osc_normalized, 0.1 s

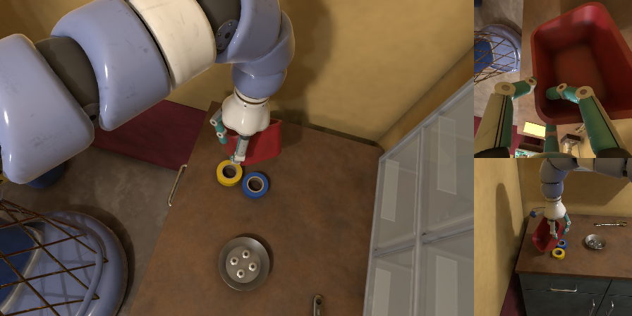R 614 406 145, -6 -14 -99, 97 -23 -2, 23, tips 0 -28 148, -2 -2 133, -26 9 148. Camera 659 111 731, -6 41 -91, 96 28 7

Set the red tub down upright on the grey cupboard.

[0.002, 0.003, -0.018, 0.080, 0.049, -0.071, 0.63, 0.000, 0.000, 0.000, 0.000, 0.000, 0.000, 0.000, 0.000, 0.000]
